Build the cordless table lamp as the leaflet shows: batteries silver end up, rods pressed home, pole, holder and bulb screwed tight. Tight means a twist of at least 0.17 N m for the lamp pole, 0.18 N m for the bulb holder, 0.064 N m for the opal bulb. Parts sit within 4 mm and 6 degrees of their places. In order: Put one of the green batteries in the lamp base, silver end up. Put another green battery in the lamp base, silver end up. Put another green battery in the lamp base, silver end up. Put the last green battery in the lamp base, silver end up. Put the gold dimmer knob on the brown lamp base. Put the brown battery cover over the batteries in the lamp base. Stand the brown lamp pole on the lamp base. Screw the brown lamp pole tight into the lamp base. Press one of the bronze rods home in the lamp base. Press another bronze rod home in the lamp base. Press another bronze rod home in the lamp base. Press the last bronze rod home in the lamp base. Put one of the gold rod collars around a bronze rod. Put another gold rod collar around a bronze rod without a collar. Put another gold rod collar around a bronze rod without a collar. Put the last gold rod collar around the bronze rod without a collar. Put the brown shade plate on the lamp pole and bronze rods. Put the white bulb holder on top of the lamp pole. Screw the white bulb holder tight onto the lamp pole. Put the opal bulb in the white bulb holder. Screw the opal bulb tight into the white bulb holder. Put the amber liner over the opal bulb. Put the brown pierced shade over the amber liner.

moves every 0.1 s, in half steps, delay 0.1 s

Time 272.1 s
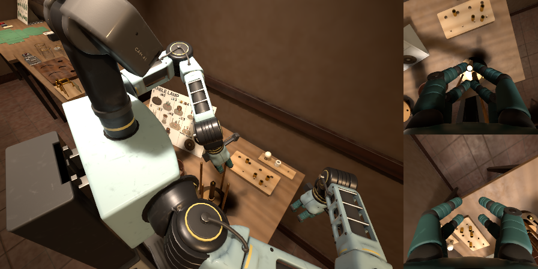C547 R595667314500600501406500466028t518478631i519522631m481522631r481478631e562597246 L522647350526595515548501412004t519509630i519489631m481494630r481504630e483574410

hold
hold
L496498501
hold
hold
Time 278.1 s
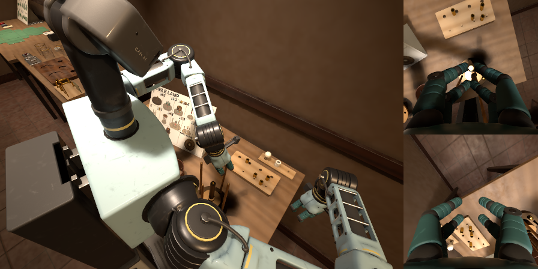C547 R595667314500600501406500466028t518478631i519522631m481522631r481478631e562597246 L523650350526595515548501412004t519510630i519490630m481494630r481504630e483576409

Li498519490
Li498519490
Li498519490
Li498519490
Li498519490
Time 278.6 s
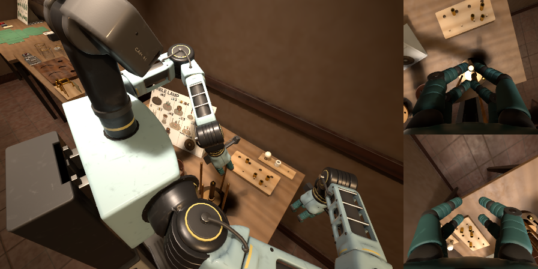C547 R595667314500600501406500466028t518478631i519522631m481522631r481478631e562597246 L523650350526595515548501412004t519510630i519490630m481494630r481504630e483576409

L496498501i499519491
Li499519491
L494500500i499519490
L494500500i499519490
L492500500i499519490
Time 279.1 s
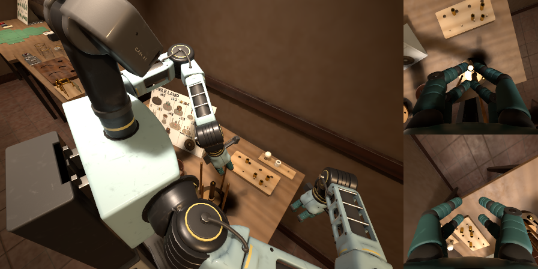C547 R595667314499600501406500466028t518478631i519522631m481522631r481478631e562597246 L523650350526595515548501412004t519510630i519490630m481494630r481504630e483576409

L494502500i499519490
L494506499i499519490
L496510499i499519490
L496512501i499519490
L498498501i499519490
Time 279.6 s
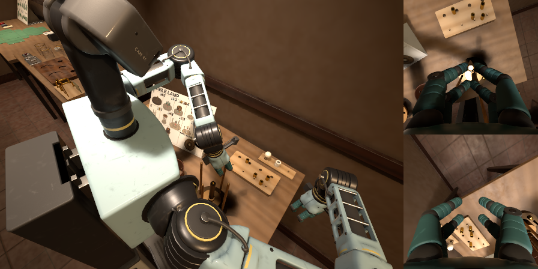C547 R595667314500600501406500466028t518478631i519522631m481522631r481478631e562597246 L523651350526595515548501412004t519510630i519490630m481494630r481504630e483576409

L498496500i499518491
L500498500i499518491
Li499519491
Li499519490
Li499519490
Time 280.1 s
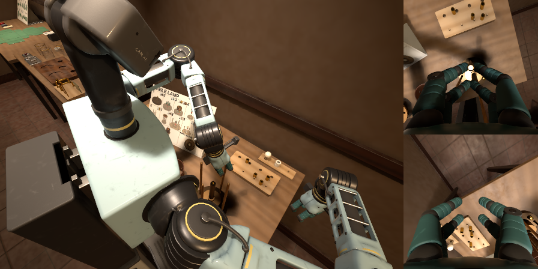C547 R595667314499600501406500466028t518478631i519522631m481522631r481478631e562597246 L523651350526595515548501412004t519510630i519490630m481494630r481504630e483576409

Li499519490
L498496500i499519490
L498492500i499519490
Li499519490
L498494501i499519490
Li499519490
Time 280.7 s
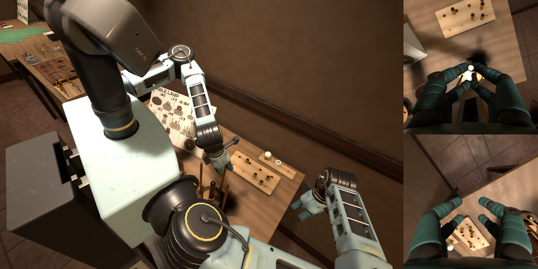C547 R595667314499600501406500466028t518478631i519522631m481522631r481478631e562597246 L523650350526595515548501412004t519510630i519490630m481494630r481504630e483576409

Li499519490
Li499519490
Li499519491
Li499519491
Li499519490
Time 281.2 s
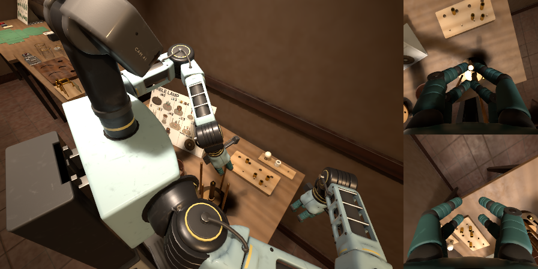C547 R595667314500600501406500466028t518478631i519522631m481522631r481478631e562597246 L523650350526595515548501412004t519510630i519490630m481494630r481504630e483576409

Li499519490
Li499519490
Li499519490
Li499519490
Li499519490
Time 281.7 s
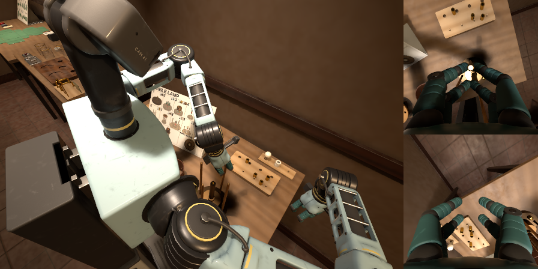C547 R595667314500600501406500466028t518478631i519522631m481522631r481478631e562597246 L523650350526595515548501412004t519510630i519490630m481494630r481504630e483576409

Li499519490
Li499519490
Li499519490
Li499519490
L496498501i499519490
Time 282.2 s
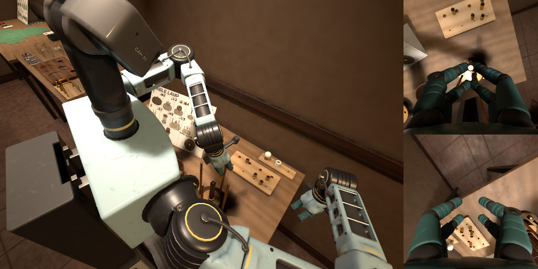C547 R595667314500600501406500466028t518478631i519522631m481522631r481478631e562597246 L523650350526595515548501412004t519510630i519490630m481494630r481504630e483576409

Li499519490
L495498503i499519490
Li499519490
L496502501i499519490
L496506501i499519490
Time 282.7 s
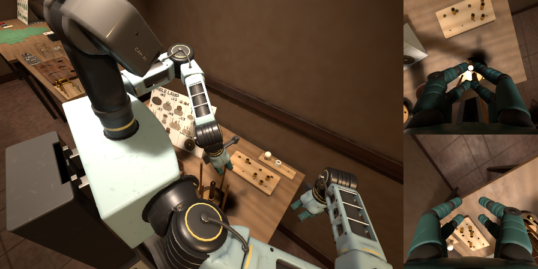C547 R595667314500600501406500466028t518478631i519522631m481522631r481478631e562597246 L523650350526595515548501412004t519510630i519490630m481494630r481504630e483576409

L496510501i499519490
L496512501i499519490
L494514500i499519490
L498498501i499518491
Li499518491
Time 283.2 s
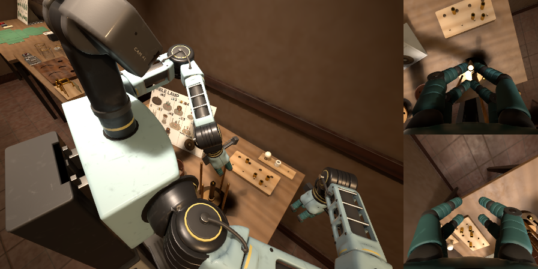C547 R595667314500600501406500466028t518478631i519522631m481522631r481478631e562597246 L522651350527595515548500412003t519509630i519490630m481494630r481504630e483576409

Li499518491
Li499519491
L496498499i499519491
Li499519491
hold
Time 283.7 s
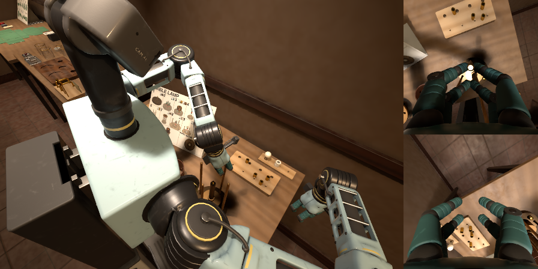C547 R595667314500600501406500466028t518478631i519522631m481522631r481478631e562597246 L523651351526595515548501412004t519510630i519490630m481494630r481504630e483576409

L498496500
L498494500
hold
L496494499
hold
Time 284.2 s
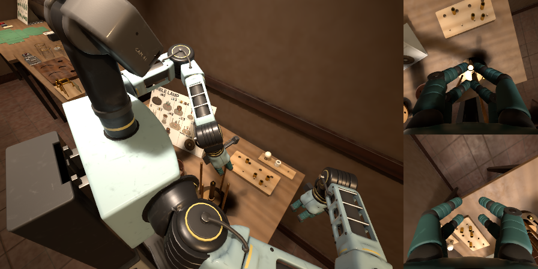C547 R595667314499600501406500466028t518478631i519522631m481522631r481478631e562597246 L523650350526595515548501412004t519510630i519490630m481494630r481504630e483576409

hold
hold
L498498501
hold
hold
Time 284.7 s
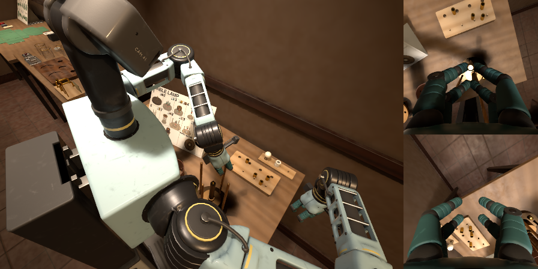C547 R595667314499600501406500466028t518478631i519522631m481522631r481478631e562597246 L523650350526595515548501412004t519510630i519490630m481494630r481504630e483576409

hold
hold
hold
hold
hold
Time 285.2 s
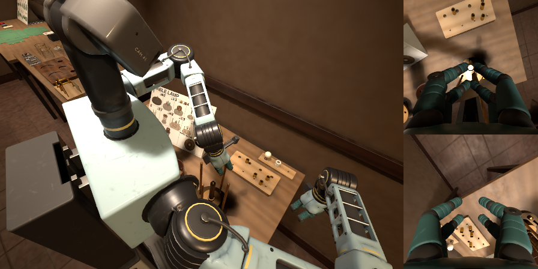C547 R595667314500600501406500466028t518478631i519522631m481522631r481478631e562597246 L523650350526595515548501412004t519510630i519490630m481494630r481504630e483576409

L496498501
hold
hold
L496504501
L496508501
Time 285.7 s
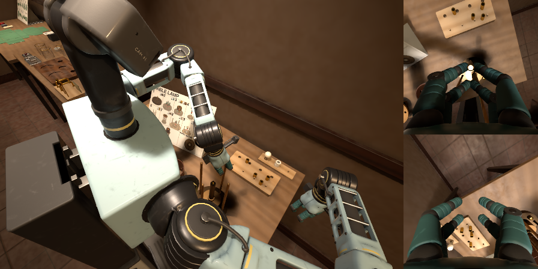C547 R595667314500600501406500466028t518478631i519522631m481522631r481478631e562597246 L523650351526595515548501412004t519510630i519490630m481494630r481504630e483576409

L496512501
L496512501
L498498501
hold
hold
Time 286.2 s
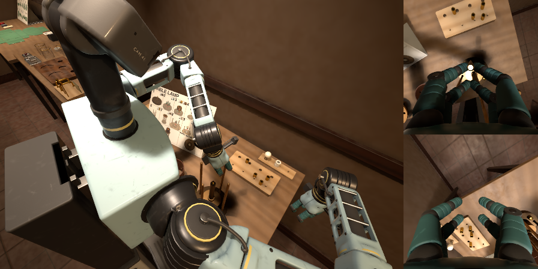C547 R595667314500600501406500466028t518478631i519522631m481522631r481478631e562597246 L522651350526595515548501412004t519510630i519490630m481494630r481504630e483576409

hold
hold
hold
L496496499
L498492500
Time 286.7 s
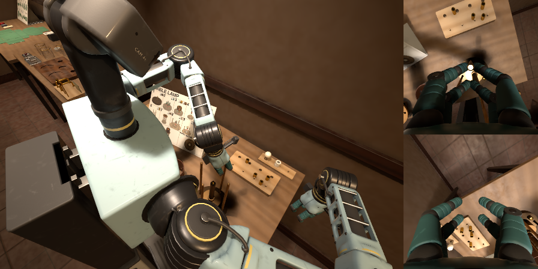C547 R595667314500600501406500466028t518478631i519522631m481522631r481478631e562597246 L522650351526595515548501412004t519510630i519490630m481494630r481504630e483576410

hold
L498494500
hold
hold
hold
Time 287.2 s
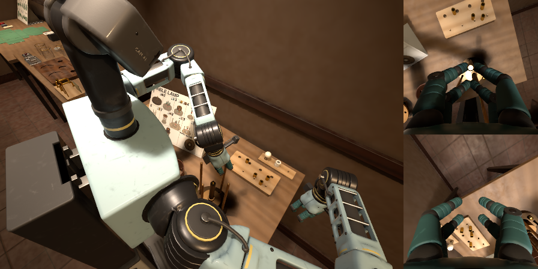C547 R595667314500600501406500466028t518478631i519522631m481522631r481478631e562597246 L523650351526595515548501412004t519510630i519490630m481494630r481504630e483576409

hold
hold
hold
L496498501
hold
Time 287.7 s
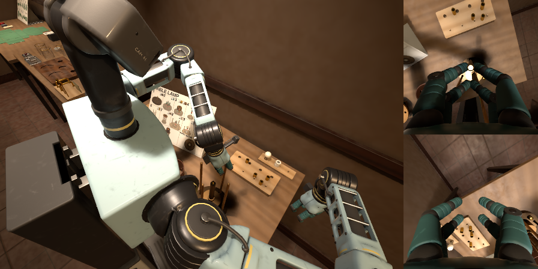C547 R595667314499600501406500466028t518478631i519522631m481522631r481478631e562597246 L523650351526595515548501412004t519510630i519490630m481494630r481504630e483576409

L495498503
hold
L495500503
L496502501
L496506501
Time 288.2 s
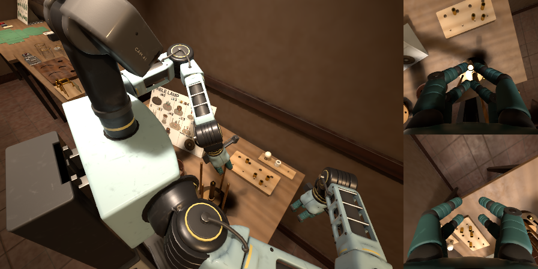C547 R595667314499600501406500466028t518478631i519522631m481522631r481478631e562597246 L522650351526595515548501412004t519510630i519490630m481494630r481504630e483576410

L496510499
L496512499
L494514499
L498498501
hold
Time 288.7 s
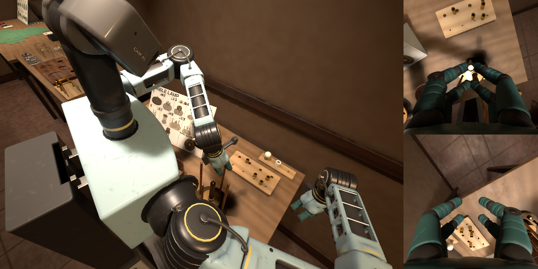C547 R595667314500600501406500466028t518478631i519522631m481522631r481478631e562597246 L522651351527595515548500412003t519509630i519490630m481494630r481504630e483577410

hold
hold
hold
hold
L496498501
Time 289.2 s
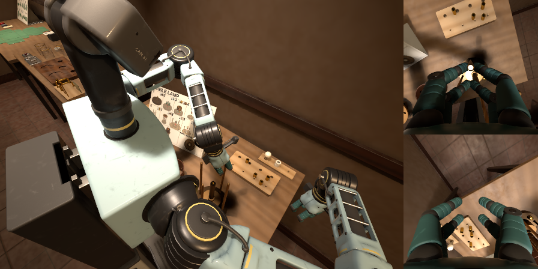C547 R595667314500600501406500466028t518478631i519522631m481522631r481478631e562597246 L522651351526595515548501412003t519510630i519490630m481494630r481504630e483576410

L498496501
L498494501
L496494501
L494494500
L492496498
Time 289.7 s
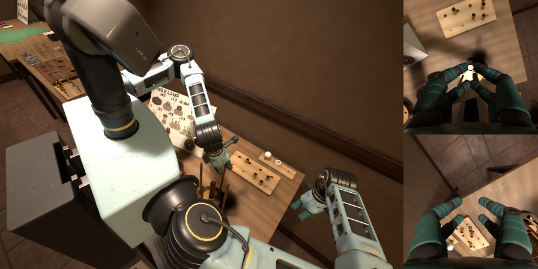C547 R595667314499600501406500466028t518478631i519522631m481522631r481478631e562597246 L522650351526595515548501412004t519510630i519490630m481494630r481504630e483576410

hold
L494498500
L494498500
hold
hold
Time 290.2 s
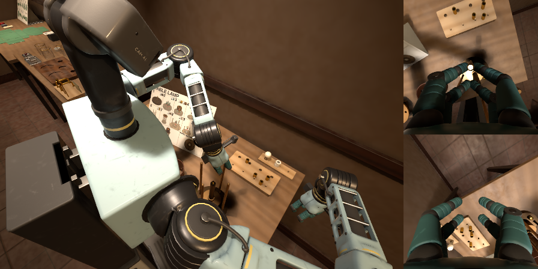C547 R595667314499600501406500466028t518478631i519522631m481522631r481478631e562597246 L522650351526595515548501412004t519510630i519490630m481494630r481504630e483576410

hold
hold
hold
hold
hold
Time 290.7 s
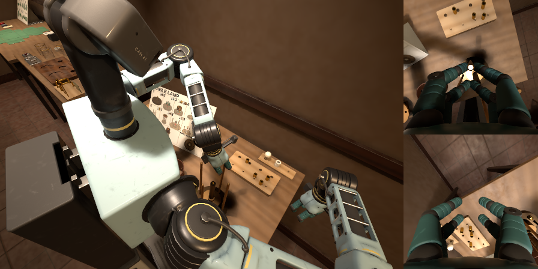C547 R595667314499600501406500466028t518478631i519522631m481522631r481478631e562597246 L521650351526595515548501412004t519510630i519490630m481494630r481504630e483576410

hold
L498498501
hold
L500498502
hold
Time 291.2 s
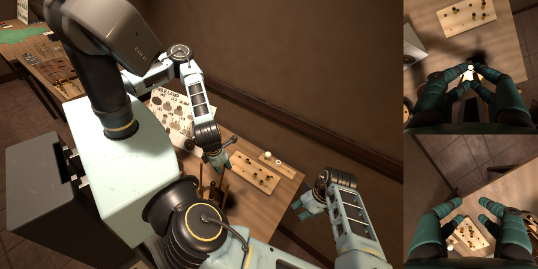C547 R595667314500600501406500466028t518478631i519522631m481522631r481478631e562597246 L522650351526595515548501412004t519510630i519490630m481494630r481504630e483576410

L500500500
L498506500
L498510500
L496512501
L496512501
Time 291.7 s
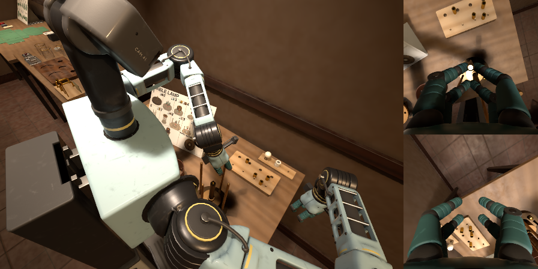C547 R595667314500600501406500466028t518478631i519522631m481522631r481478631e562597246 L522651351526595515548501412004t519510630i519490630m481494630r481504630e483577410

L496512501
L496512499
L498512500
L498514500
L498512501
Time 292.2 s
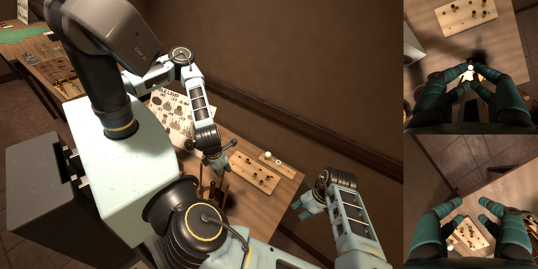C547 R595667314500600501406500466028t518478631i519522631m481522631r481478631e562597246 L522654351526595515548501412003t519510630i519490630m481494630r481504630e483578410

L496508501
L500498502
hold
hold
hold
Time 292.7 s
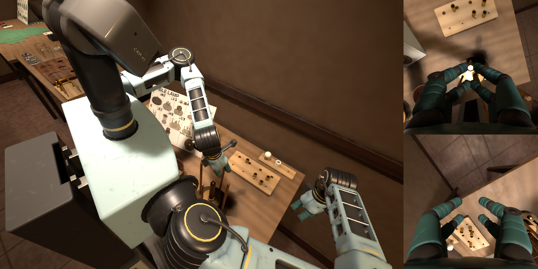C547 R595667314500600501406500466028t518478631i519522631m481522631r481478631e562597246 L522655351526595515548501412004t519509630i519490630m481494630r481504630e483578410

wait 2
Lt500493497i499513494m500511494r500488494
Lt500498500i500503499m500503499r500497499
L498500501t500502500i500498500m500498500r500502500
Lt500504500i500497500m500497500r500504500
Lt500507500i500494500m500492500r500509500
Lt500509500i500491500m500490500r500512500
Lt500505500i500495500
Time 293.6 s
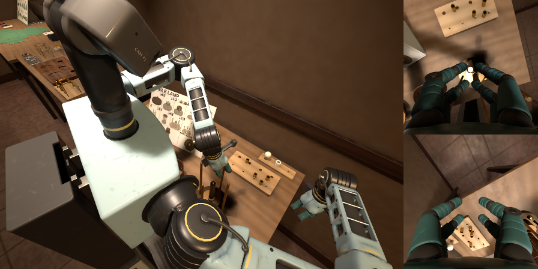C547 R595667314499600501406500466028t518478631i519522631m481522631r481478631e562597246 L522655351526595515548501412018t519517631i519483631m481486631r481513631e483578410

hold
L498492500
L498474500m500499500
L500450500
L500422502
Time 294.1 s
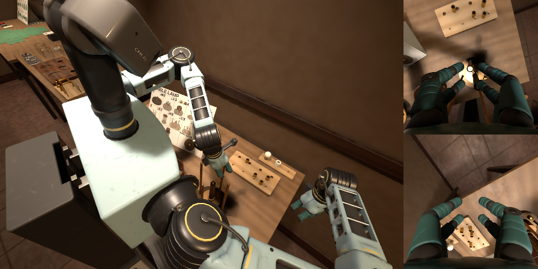C547 R595667314500600501406500466028t518478631i519522631m481522631r481478631e562597246 L522652351526595515548501412022t519519631i519481631m481482631r481519631e483578410

L499412510500502502500
L499426535496500509500
L502458565490500516500
L505502592486500521500
L507536609485500525500
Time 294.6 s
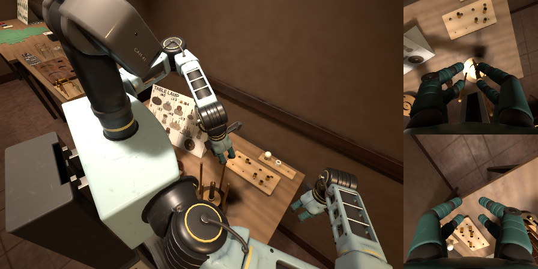C547 R595667314500600501406500466028t518478631i519522631m481522631r481478631e562597246 L523639360519598510548500412022t519519631i519481631m481481631r481519631e475573418

L506556615485500527500
L503556608485500525500
L500548589488500522500
L498534564492500515500
L498520539496500509500
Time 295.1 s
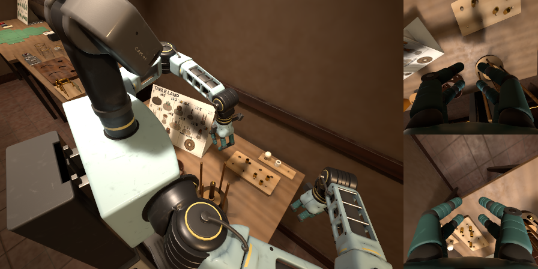C547 R595667314500600501406500466028t518478631i519522631m481522631r481478631e562597246 L524649379502600501547500412022t519519631i519481631m481481631r481519631e466580426

L497510520
hold
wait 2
L498500501
R498508500e501510504 L498508500e502508499
R498522500e501526504 L498524500e502522499
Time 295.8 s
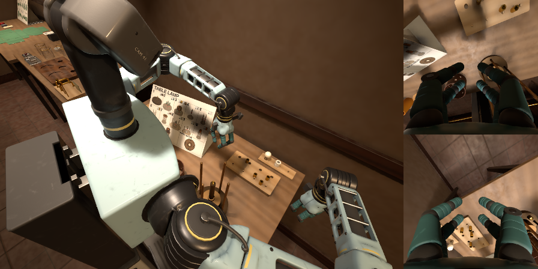C547 R595667314500600501406500466028t518478631i519522631m481522631r481478631e562597246 L524651383499600499547500412022t519519631i519481631m481481631r481519631e464582427

R498540501e501540504 L498542500e502538499
R498556501e501550504 L498556501e502550500
R498556501e501550504 L498556501e500552500
R496552499e501550502 L498552500e500550500
R498550500e501552502 L496550499e500552500
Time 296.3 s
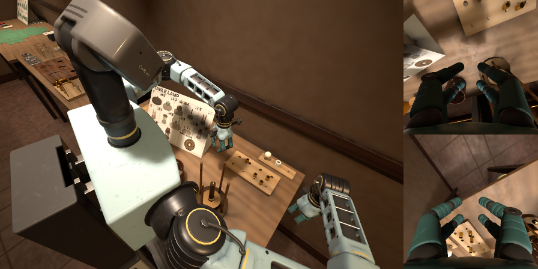C547 R595677314499600501406500466028t518478631i519522631m481522631r481478631e562607247 L524661383499600499547500412022t519519631i519481631m481481631r481519631e464592427

R498552500e501556502 L496552499e500556500
R498554500e501558502 L496554499e500558500
R496554499e501558502 L498556501e500558500
R496552499e501558502 L498554501e500556500
R498550501e501558502 L498552501e500556500
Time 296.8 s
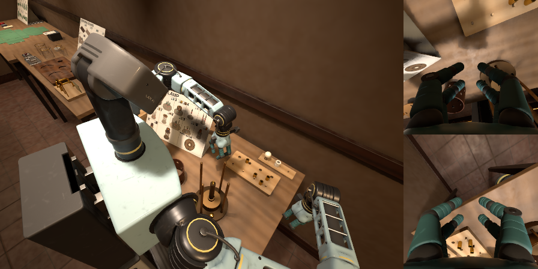C547 R595689314500600501406500466028t518478631i519522631m481522631r481478631e562619246 L524673383499600499547500412022t519519631i519481631m481481631r481519631e464604427

R498544501e501556502 L498544500e500552500
R498530501e501542502 L498532500e500540502
hold
hold
L496500499
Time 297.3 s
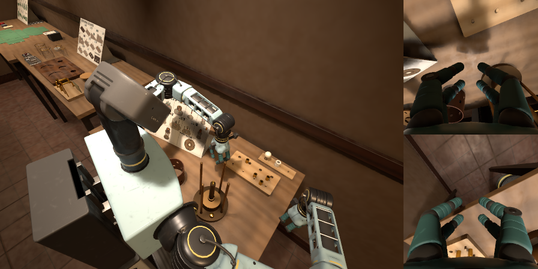C547 R595696314500600501406500466028t518478631i519522631m481522631r481478631e562626246 L524680383499600499547500412022t519519631i519481631m481481631r481519631e464611427

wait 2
R498500500
L500500502t500504500i500496500m500496500r500504500
L511504507500500498500
L530510514501500496500m500496500
L556520525503500495500
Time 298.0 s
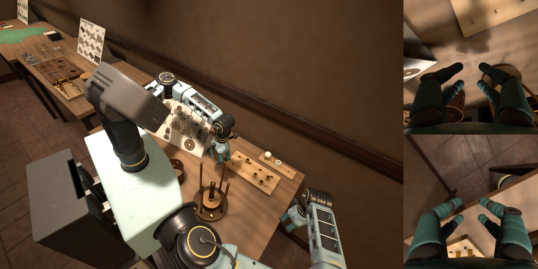C547 R595697314500600501406500466028t518478631i519522631m481522631r481478631e562626246 L525681384499600499547500412029t519523631i519478631m481478631r481522631e465611426

L582528535504500491500
L599534542507500489500
L606538546507500487500
L608540546507500487500
L610540547505500487500
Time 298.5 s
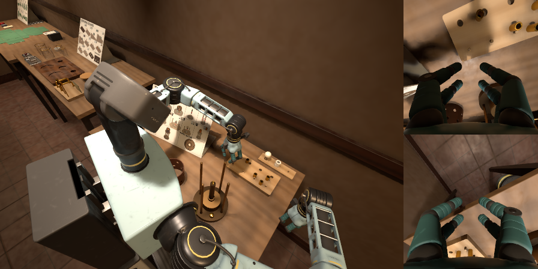C547 R595697314500600501406500466028t518478631i519522631m481522631r481478631e562626246 L542686390504600502547500412030t519523631i519477631m481477631r481523631e473615421

L606540546507500487500
L600536546508500485500
L583530538507500487500
L562524530505500489500
L539516518
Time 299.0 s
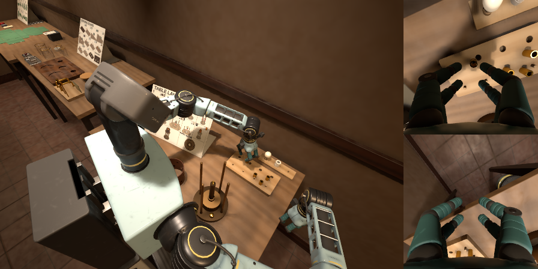C547 R595697314500600501406500466028t518478631i519522631m481522631r481478631e562626246 L565695400511599506548500412030t519523631i519477631m481477631r481523631e485622408

L520508509
L507502504
L501500502
hold
hold
